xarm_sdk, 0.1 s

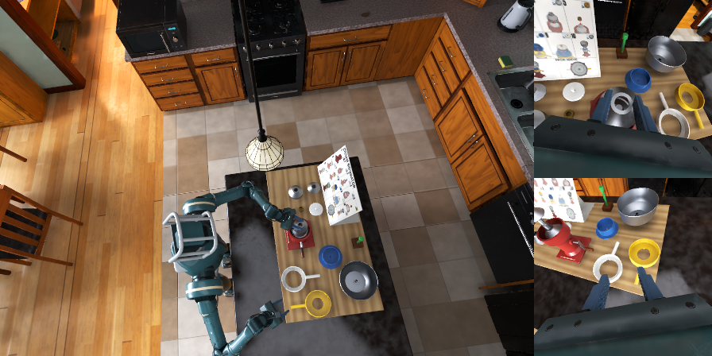R 422 -344 1219, 64 30 -70, 42 -91 -1, 49. L 585 57 1208, 70 -26 -67, -35 -94 0, 37. Base. Camera 446 -385 2900, 0 41 -91, 99 -15 -7
right.set_servo_cartesian([422.0, -344.2, 1218.7, -179.4, -45.2, 24.4])
right.set_gripper_position(381)
left.set_servo_cartesian([585.2, 57.0, 1208.4, -180.0, -47.8, -20.3])
left.set_gripper_position(283)
base.move(0.0, 0.0, 0.0)

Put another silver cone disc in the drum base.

right.set_servo_cartesian([421.9, -344.1, 1218.7, -179.4, -45.2, 24.4])
left.set_servo_cartesian([584.1, 57.8, 1202.3, -179.6, -48.3, -20.5])
left.set_gripper_position(0)
base.move(-0.3, 0.2, 0.0)
